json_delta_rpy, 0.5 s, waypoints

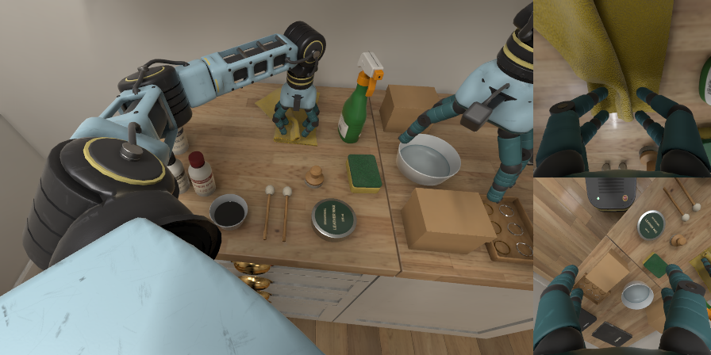R 466 93 1121, 0 0 -100, 0 100 0, 112, tips 19 -66 131, 19 66 131, -19 66 131, -19 -66 131. L 504 437 904, 0 0 -100, 66 -75 0, 36, tips 19 26 131, 19 -26 131, -19 -27 131, -19 27 131. Camera 101 60 1416, 38 46 -80, 77 -63 0

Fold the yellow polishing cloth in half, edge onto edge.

{"right": {"position": {"x": 0.2, "y": -0.1, "z": -0.1}, "rotation": {"roll": 0.1, "pitch": -0.1, "yaw": 0.0}}, "left": {"position": {"x": 12.0, "y": 30.8, "z": 31.6}, "rotation": {"roll": -0.1, "pitch": -0.9, "yaw": 12.6}, "thumb": {"thumb_x": 0.0, "thumb_y": -0.2, "thumb_z": 0.0}, "index": {"index_x": 0.0, "index_y": -0.1, "index_z": -0.1}, "middle": {"middle_x": 0.0, "middle_y": 0.3, "middle_z": 0.0}, "ring": {"ring_x": 0.0, "ring_y": -0.5, "ring_z": 0.0}}}
